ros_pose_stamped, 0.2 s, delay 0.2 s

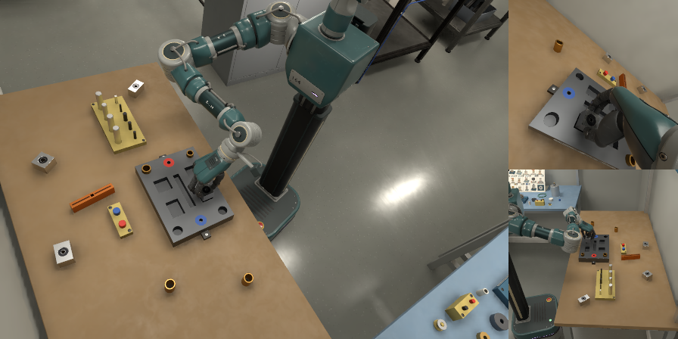R 508 14 76, 1 2 -100, 96 -29 0, 30, tips 14 24 124, 24 69 125, 6 70 125, -10 43 56, -22 42 51. Base. Camera 930 325 980, -53 -24 -81, -65 73 21
pose: {position: {x: 0.5081, y: 0.0141, z: 0.0762}, orientation: {x: -0.804, y: -0.594, z: -0.009, w: 0.005}}
gripper: {position: 0.0303}
thumb: {thumb_x: 0.0140, thumb_y: 0.0242, thumb_z: 0.1242}
index: {index_x: 0.0237, index_y: 0.0692, index_z: 0.1252}
middle: {middle_x: 0.0064, middle_y: 0.0697, middle_z: 0.1252}
ring: {ring_x: -0.0104, ring_y: 0.0426, ring_z: 0.0556}
little: {little_x: -0.0221, little_y: 0.0422, little_z: 0.0506}
base: {forward: 0.0000, left: 0.0000, turn_left: 0.000}

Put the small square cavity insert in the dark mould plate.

pose: {position: {x: 0.5084, y: 0.0147, z: 0.0677}, orientation: {x: -0.805, y: -0.594, z: -0.008, w: 0.005}}
gripper: {position: 0.0151}
thumb: {thumb_x: 0.0171, thumb_y: 0.0521, thumb_z: 0.1151}
index: {index_x: 0.0219, index_y: 0.0564, index_z: 0.1214}
middle: {middle_x: 0.0054, middle_y: 0.0553, middle_z: 0.1200}
ring: {ring_x: -0.0106, ring_y: 0.0428, ring_z: 0.0554}
little: {little_x: -0.0217, little_y: 0.0422, little_z: 0.0505}
